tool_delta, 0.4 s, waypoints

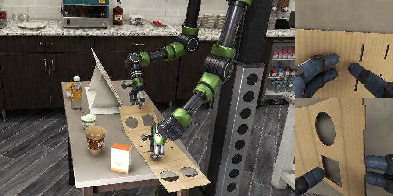R -4 713 1600, 5 99 -12, -38 13 91, 49, tips 0 -33 130, 12 33 131, -12 33 131. L 77 788 1290, -14 94 31, -37 -33 87, 13, tips 0 15 145, 12 -15 147, -12 -15 147. Base. Camera 811, 2 38 92, 100 -6 0

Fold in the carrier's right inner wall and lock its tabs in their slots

R501524495510499500491t500500500i500493498m500493498 L498496511499499500525t500500500i500476505m500475506 B500500500
